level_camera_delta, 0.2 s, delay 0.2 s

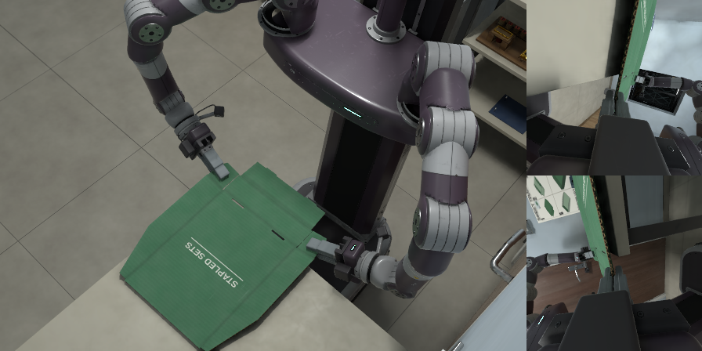R -33 1319 860, 60 35 -72, -26 94 23, 7. L 184 1320 670, -79 35 50, -27 -93 23, 7. Base. Camera 2192, 4 84 55, 100 -5 0

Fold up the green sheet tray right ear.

R505492495523499525497 L495491505478501474498 B500500500
